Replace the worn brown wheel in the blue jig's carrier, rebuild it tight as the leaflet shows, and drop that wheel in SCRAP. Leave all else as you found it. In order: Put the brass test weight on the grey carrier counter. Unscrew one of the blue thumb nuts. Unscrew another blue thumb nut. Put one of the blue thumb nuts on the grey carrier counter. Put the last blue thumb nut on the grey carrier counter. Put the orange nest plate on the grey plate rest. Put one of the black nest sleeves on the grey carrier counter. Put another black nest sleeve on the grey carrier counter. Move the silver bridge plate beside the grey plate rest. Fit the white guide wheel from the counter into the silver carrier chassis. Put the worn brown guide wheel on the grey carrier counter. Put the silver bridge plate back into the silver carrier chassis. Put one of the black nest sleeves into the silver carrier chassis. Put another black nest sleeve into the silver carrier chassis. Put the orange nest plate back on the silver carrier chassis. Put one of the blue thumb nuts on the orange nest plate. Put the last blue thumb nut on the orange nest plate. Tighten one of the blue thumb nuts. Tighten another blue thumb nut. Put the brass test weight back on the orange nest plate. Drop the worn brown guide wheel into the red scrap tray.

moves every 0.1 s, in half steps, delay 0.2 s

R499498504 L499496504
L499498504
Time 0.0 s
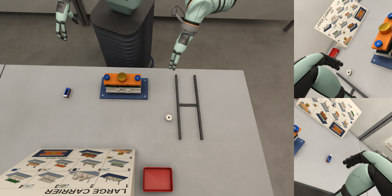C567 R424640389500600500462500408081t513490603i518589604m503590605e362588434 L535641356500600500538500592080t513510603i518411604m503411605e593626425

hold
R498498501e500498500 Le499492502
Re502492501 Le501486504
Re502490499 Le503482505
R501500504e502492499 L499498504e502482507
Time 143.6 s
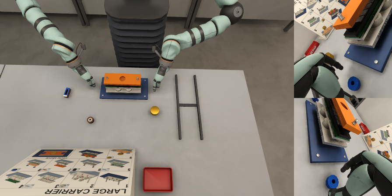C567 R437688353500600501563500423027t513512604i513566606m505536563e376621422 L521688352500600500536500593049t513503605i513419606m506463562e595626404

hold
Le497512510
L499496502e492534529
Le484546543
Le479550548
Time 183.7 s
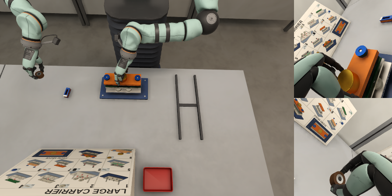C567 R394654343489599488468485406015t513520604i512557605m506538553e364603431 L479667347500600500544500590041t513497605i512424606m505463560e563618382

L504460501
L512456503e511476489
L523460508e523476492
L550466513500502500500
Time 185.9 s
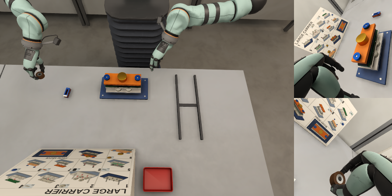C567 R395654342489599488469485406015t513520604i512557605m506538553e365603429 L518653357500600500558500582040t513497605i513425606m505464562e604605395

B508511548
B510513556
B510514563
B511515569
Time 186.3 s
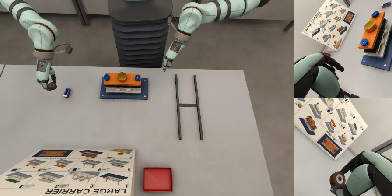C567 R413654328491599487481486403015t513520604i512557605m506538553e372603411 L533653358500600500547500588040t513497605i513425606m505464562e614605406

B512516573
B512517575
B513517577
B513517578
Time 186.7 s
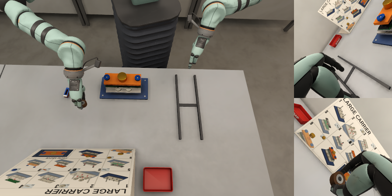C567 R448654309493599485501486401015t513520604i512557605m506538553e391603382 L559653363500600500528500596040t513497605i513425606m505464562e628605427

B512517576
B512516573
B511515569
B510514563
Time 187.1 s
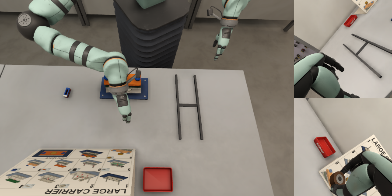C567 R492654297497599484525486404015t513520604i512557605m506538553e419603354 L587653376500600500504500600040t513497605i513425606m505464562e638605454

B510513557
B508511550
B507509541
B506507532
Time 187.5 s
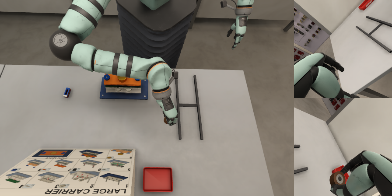C567 R530654295500599484543485411015t513520604i512557605m506538553e446602337 L607653392500600500484500599040t513497605i513425606m505464562e642605479

B504505522
B501502511
hold
hold
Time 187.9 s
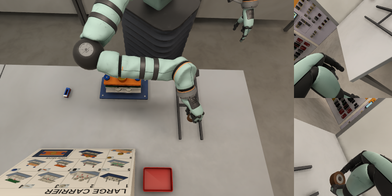C567 R550654297502599484552486416015t513520604i512557605m506538553e462602330 L617653401500600500474500597040t513497605i513425606m505464562e642605491

hold
hold
hold
hold
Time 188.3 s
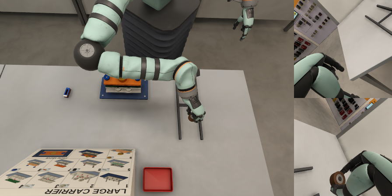C567 R550654297502599484553485416015t513520604i512557605m506538553e463602330 L616653402500600500474500596040t513497605i513425606m505464562e641605492

hold
hold
R488496484498504499500
R477498461498510499500
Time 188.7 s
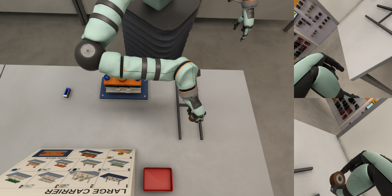C567 R550654297502599484553486416015t513520604i512557605m506538553e463603330 L616653401500600500474500596040t513497605i513425606m505464562e642605492

R466500439497516497500
R460500425495520497500
R455502420495522497500
R455506422493524496500
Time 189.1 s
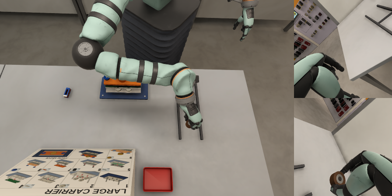C567 R546655289502598483547484413015t513520604i512557605m506538553e461601330 L616653401500600500474500596040t513497605i513425606m505464562e641605492

R456510422492526498500
R458512425492526498500
R459518429493528496500
R462522432493526496500e523522498
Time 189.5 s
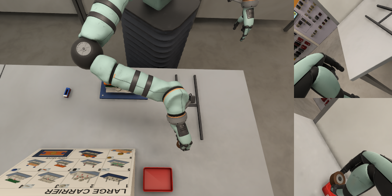C567 R536657271501598479530480407015t513520604i512557605m506538553e461602330 L616653401500600500474500596040t513497605i513425606m505464562e641605492

R465528437494516498500e526518495
R467534444496508501500e523518498
R473540454
R477544461498500499500
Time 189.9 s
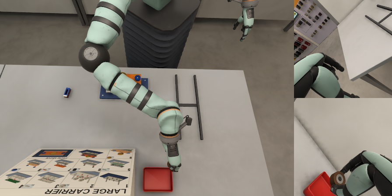C567 R527663254499597475513476404015t513520604i512557605m506538553e465606330 L616653401500600500474500596040t513497605i513425606m505464562e641605492

R485550471
R491554481
R494546490
R498536499
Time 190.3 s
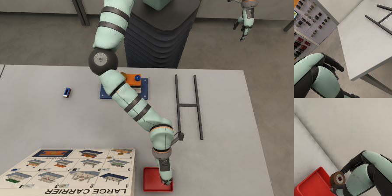C567 R522674245499597475511475404015t512520604i512557605m506538553e472611330 L616653401500600500474500596040t513497605i513425606m505464562e641605492

R499520502
hold
R501496504
hold
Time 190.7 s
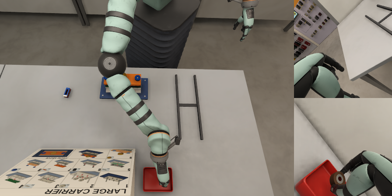C567 R521682243499597475512475404015t512520604i512557605m506538553e477616331 L616653401500600500474500596040t513497605i513425606m505464562e641605492

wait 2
Rt500506499i501494499
Rt499500500i500499500
Rt500499500i500501500
Rt500498500i500502500
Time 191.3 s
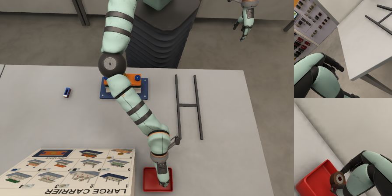C567 R521683243499597474512475404015t512520604i512557605m506538553e477616331 L616653401500600500474500596040t513497605i513425606m505464562e641605492

Rt500498500i500502500
Rt500497500i500503500
Rt500493500i500508500m500499504
Rm500500505
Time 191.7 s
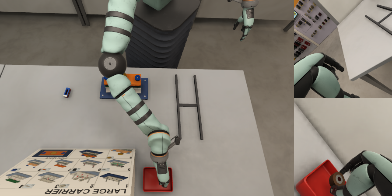C567 R521683243499597474512475404018t512518604i512559605m506538553e477616331 L616653401500600500474500596040t513497605i513425606m505464562e641605492

Rm500500505
Rm500500505
Rt501500500m500500504
Rm500499504
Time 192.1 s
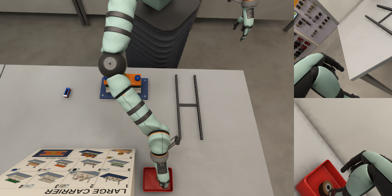C567 R521682243499597474512475404028t512512604i512567605m506537557e477616331 L616653401500600500474500596040t513497605i513425606m505464562e641605492

hold
hold
R501484504
R501466504
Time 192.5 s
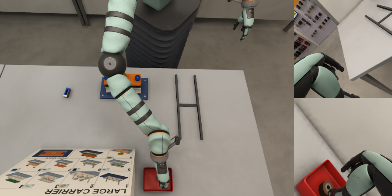C567 R521682243499597474512475404028t513512604i512567605m506536562e477616331 L616653401500600500474500596040t513497605i513425606m505464562e641605492

R505446514
R511430528e464464495
R520426542e462462496
R528434557
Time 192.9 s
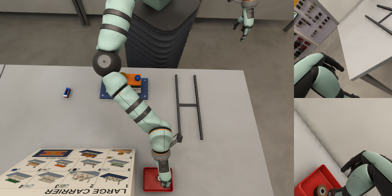C567 R522674245499597474512474404027t513512604i512567605m506536562e473613330 L616653401500600500474500596040t513497605i513425606m505464562e641605492

R534446567
R537456570
R533468563
R525480548
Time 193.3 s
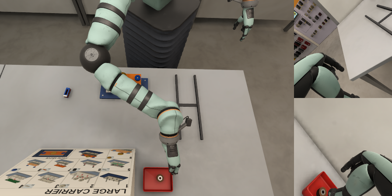C567 R529661257499596474512474404027t513512604i512567605m506536562e465607330 L616653401500600500474500596040t513497605i513425606m505464562e642605492

R515488531
hold
R501496504
hold
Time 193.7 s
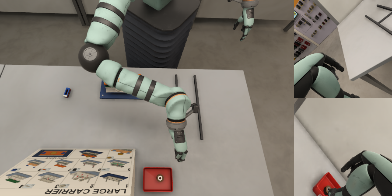C567 R534658266499597474512474404027t513512604i512567605m506536562e464607331 L616653401500600500474500596040t513497605i513425606m505464562e642605492

hold
hold
hold
hold
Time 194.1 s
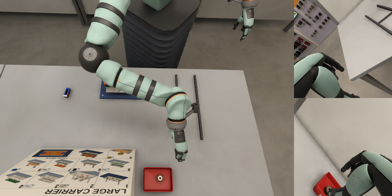C567 R534658266499597474512475404027t513512604i512567605m506536562e464607331 L616653401500600500474500596040t513497605i513425606m505464562e642605492

hold
hold
hold
hold
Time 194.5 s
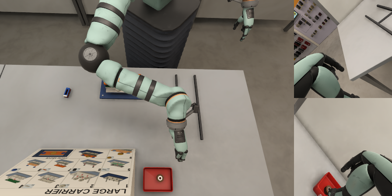C567 R534658266499597474512475404027t513512604i512567605m506536562e464607331 L616653401500600500474500596040t513497605i513425606m505464562e642605492

done
